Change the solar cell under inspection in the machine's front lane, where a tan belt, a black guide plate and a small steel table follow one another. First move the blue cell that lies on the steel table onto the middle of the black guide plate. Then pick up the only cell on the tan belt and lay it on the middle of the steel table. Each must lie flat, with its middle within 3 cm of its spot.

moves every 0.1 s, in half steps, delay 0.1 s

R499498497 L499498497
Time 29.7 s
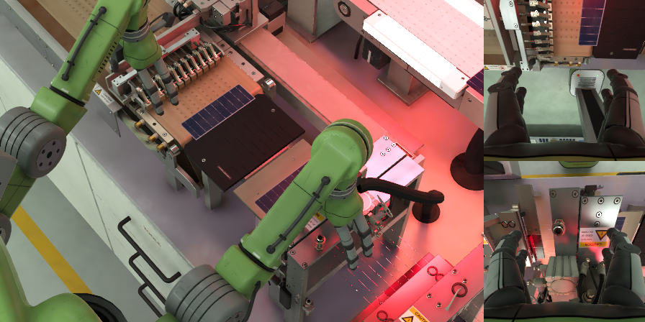C557 R535814416500600500435500576126t518426647i518574647m482574647r482426647e483779365 L448814500500600500565500424126t518574647i518426647m482426647r482574647e407778439

R492492498499496496500t500506500i500494500m500494500r500506500
R482484498502492488500t500512500i500489500m500489500r500511500
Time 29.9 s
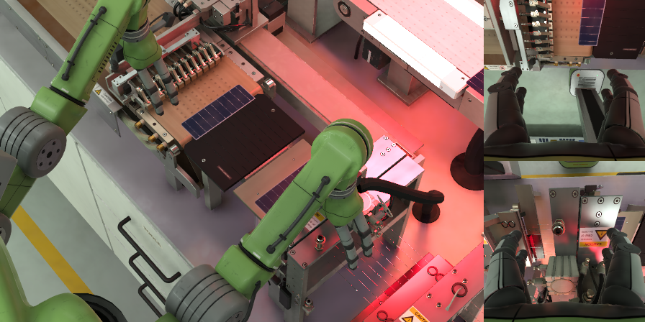C557 R535814416500600500435500576126t518426647i518573647m482573647r482427647e483779365 L448814500500600500565500424126t518574647i518426647m482426647r482574647e407778439

R471476499503486478500t500511500i500489500m500489500r500511500 L496498499
R464470501505480472500t500509499i500490499m500490499r500510499 L494496500
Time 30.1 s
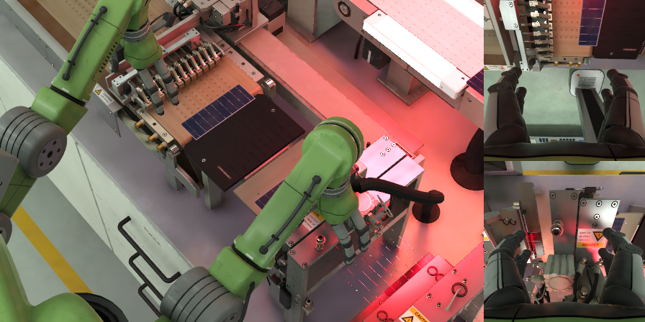C557 R533812416506600501432503574114t518435647i518565647m482565647r482435647e481780364 L448814500500600500565500424126t518574647i518426647m482426647r482574647e407778439

R460470502502474469500t500506500i500489500m500489500r500511500 L493496502
R459472503498474468500t500505500i500489500m500489500r500511500 L495496503
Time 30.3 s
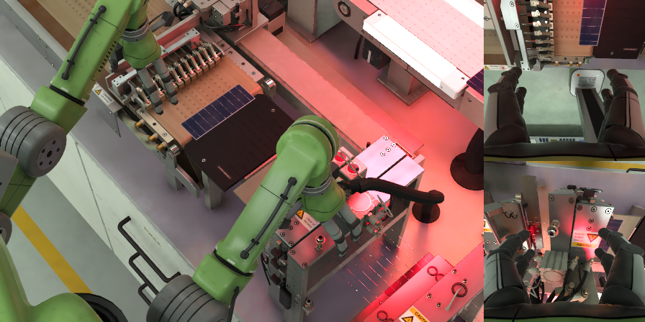C557 R529809416517599504427510568103t518440647i518559647m482559647r482441647e476782362 L447814500500600500565500424126t518574647i518426647m482426647r482574647e407778440

R458476507495472471500t500505500i500488500m500488500r500512500 L494498504
R456482511490472473500t500507500i500489500m500489500r500511500 L494498506
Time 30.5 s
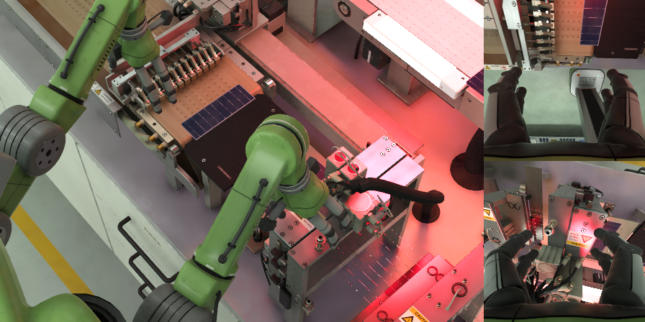C557 R525806417528596505423519561093t518443647i518552647m482552647r482448647e471785361 L447813501500600500565500424126t518574647i518426647m482426647r482574647e407778440

R454488512485470474500t500508500i500489500m500489500r500511500 L494496506
R451492515483468475500t500508500i500488500m500488500r500512500 L492496506
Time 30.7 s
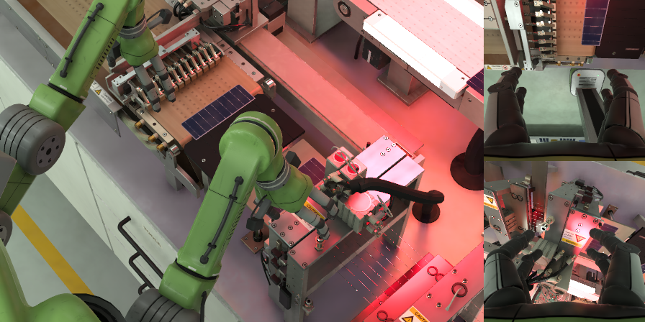C557 R521804419536593504419529551081t518448647i518545647m482545647r482455647e466786359 L446813502500600500565500424126t518574647i518426647m482426647r482574647e407778441

R450496517480466479500t500509500i500488500m500488500r500512500 L490496505
R454502519477464480500t500509500i500488500m500488500r500512500 L490496505
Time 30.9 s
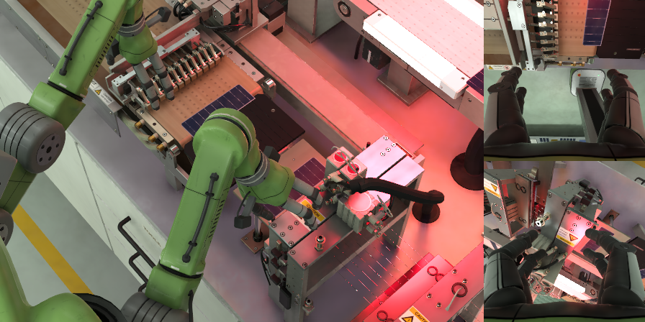C557 R516803420544590503417539539069t518453647i518538647m482538647r482462647e462788359 L446813502500600500565500424126t518574647i518426647m482426647r482574647e407777441

R459508522473462479500t500509500i500488500m500488500r500512500 L491494508
R464510526471460480500t500511500i500488500m500488500r500512500 L491494510
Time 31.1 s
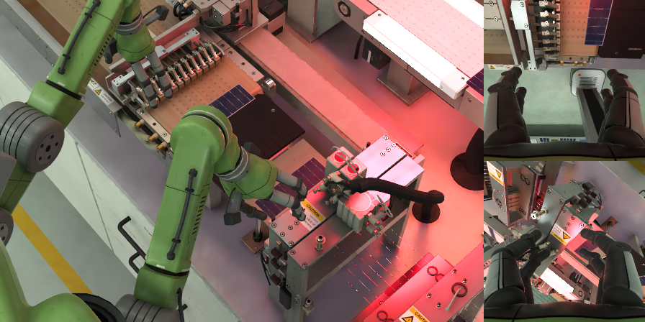C557 R512804423550586502416548524056t518459647i518531647m482531647r482469647e459788359 L445813503500600500565500424126t518574647i518426647m482426647r482574647e406777441

R470514528469460479500t500512500i500487500m500487500r500513500 L491494510
R476516530468460481500t500512500i500494500m500494500r500506500 L491494510
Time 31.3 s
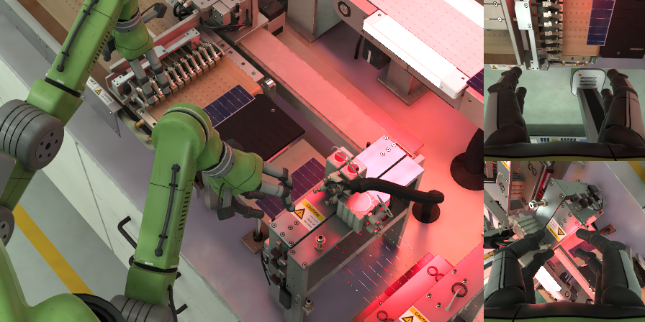C557 R508805426556583500418556506042t518466647i518524647m482524647r482476647e456789360 L444812505500600500565500424126t518574647i518426647m482426647r482574647e406777442

R479516531468460481500t500512500i500494500m500494500r500506500 L489494507
R481516532470458482500t500512500 L489494507
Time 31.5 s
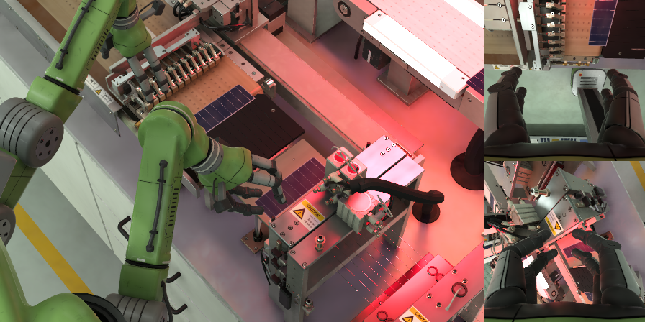C557 R506806429562578499422561487030t518474647i518519647m482519647r482481647e454789361 L443812506500600500565500424126t518574647i518426647m482426647r482574647e406776443

R481516532470458482500t500506498i500488496m500488496r500512496 L489494509
R481518532468456483500t500502500i500498500m500498500r500502500 L489494509
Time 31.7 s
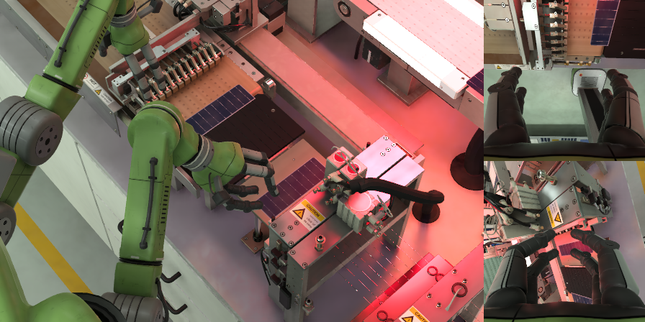C557 R505808433567574500429564469020t518481647i518517647m482517647r482483647e453790362 L442812507500600500565500424126t518574647i518426647m482426647r482574647e406776444

R485518533468456483500t500503499i500496499m500496499r500504499 L489494509
R490522530468456483500t500511497i500489496m500489496r500511496 L491494508
